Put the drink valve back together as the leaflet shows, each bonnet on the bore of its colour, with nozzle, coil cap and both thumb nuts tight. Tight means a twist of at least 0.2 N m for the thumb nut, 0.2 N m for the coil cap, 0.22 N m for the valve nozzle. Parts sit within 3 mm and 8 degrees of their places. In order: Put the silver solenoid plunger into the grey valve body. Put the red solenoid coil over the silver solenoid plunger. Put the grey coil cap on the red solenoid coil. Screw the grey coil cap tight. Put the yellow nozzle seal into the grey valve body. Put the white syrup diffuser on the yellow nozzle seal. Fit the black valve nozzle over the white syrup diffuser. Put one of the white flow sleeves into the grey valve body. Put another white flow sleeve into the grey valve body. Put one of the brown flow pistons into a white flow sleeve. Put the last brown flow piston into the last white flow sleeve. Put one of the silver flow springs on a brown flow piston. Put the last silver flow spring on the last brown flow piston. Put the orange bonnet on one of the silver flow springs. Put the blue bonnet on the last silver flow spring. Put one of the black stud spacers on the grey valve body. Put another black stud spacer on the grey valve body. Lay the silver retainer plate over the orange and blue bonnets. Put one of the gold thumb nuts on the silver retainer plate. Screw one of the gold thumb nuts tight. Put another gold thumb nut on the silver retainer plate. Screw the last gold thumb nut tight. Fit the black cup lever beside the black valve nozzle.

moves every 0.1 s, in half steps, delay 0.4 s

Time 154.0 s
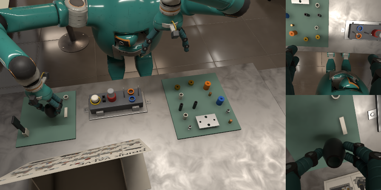C555 R411683361501600500600499498035t500473645i512525647m488526646e363629418 L519633391500600500401500485126t500575645i512426647m488426647e578609420

R518494505500466500500
R519492506500466500500
R519494506500464500500
R519494506500464500500
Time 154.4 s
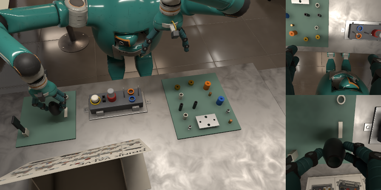C555 R415682362500600500597500526035t500473645i512525647m488526646e364628417 L519633391500600500401500485126t500575645i512426647m488426647e578609420

R520492508500464500500
R518492509500464500500
R517494507500464500500
R519494506500466500500
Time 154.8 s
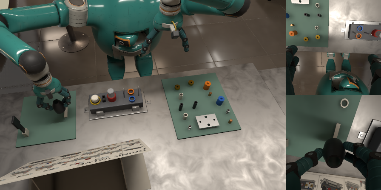C555 R419680363500600500587500550035t500473645i512525647m488526646e365628415 L519633391500600500401500485126t500575645i512426647m488426647e579609420

R520494508500466500500
R520496508500464500500
R520496508500464500500
R519494506500464500500e508494494
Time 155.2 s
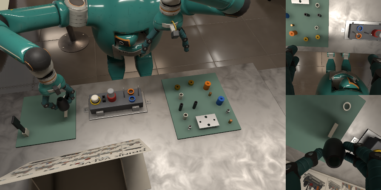C555 R423679365500600500572500569035t500473645i512525647m488526646e366628414 L519633391500600500401500485126t500575645i512426647m488426647e579609420

R517494507500464500500
R518494509500464500500
R520494508500466500500
R520496508500466500500
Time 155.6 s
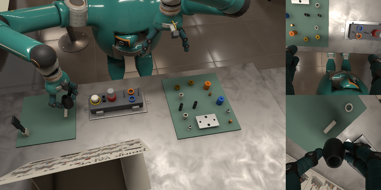C555 R427678367500600500551500586035t500473645i512525647m488526646e368628412 L519633391500600500401500485126t500575645i512426647m488426647e579609420

R520494508500464500500
R520494508500464500500
R520494508500464500500
R517494507500464500500
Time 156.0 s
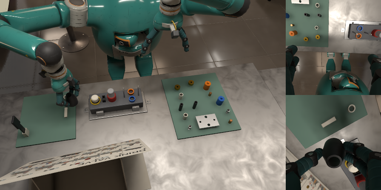C555 R431676368500600500526500596035t500473645i512525647m488526646e370627411 L519633391500600500401500485126t500575645i512426647m488426647e578609420

R517494507500464500500
R520496508500464500500e510494493
R520498508500466500500
R519498506500466500500
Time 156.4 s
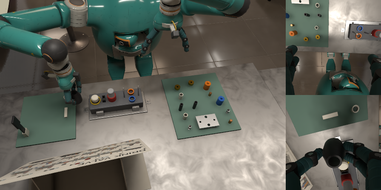C555 R436675370500600500496500600035t500473645i512525647m488526646e372628408 L519633391500600500401500485126t500575645i512426647m488426647e578610420

R519498506500464500500
R521498505500464500500
R521500505500464500500
R521500505500464500500
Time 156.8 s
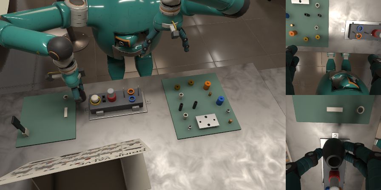C555 R440674372500600500470500595035t500473645i512525647m488526646e374627407 L519633391500600500401500485126t500575645i512426647m488426647e578610420

R521500505500466500500
R520502504500466500500
R520504504500464500500
R521502503500464500500e514498488
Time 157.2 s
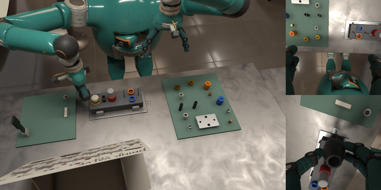C555 R444674373500600500445500583035t500473645i512525647m488526646e377628404 L519633391500600500401500485126t500575645i512426647m488426647e578610420

R521502505500466500500e515496490
R518504505500472500500
R513508503502480499500
R509504500500490500500
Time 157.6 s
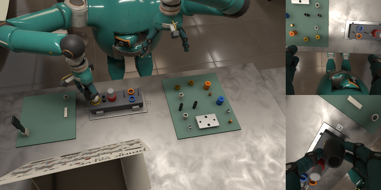C555 R448675374500600500427500568035t500473645i512525647m488526646e379629402 L519633391500600500401500485126t500575645i512426647m488426647e578610420

R503512501500496500500
hold
hold
hold
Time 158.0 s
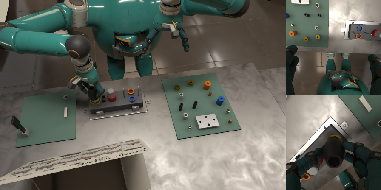C555 R451676375500600500415500553035t500473645i512525647m488526646e382629399 L519633391500600500401500485126t500575645i512426647m488426647e578610420

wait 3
R498502501
R499504503501500502500
R499506503
R500506500
R500506500
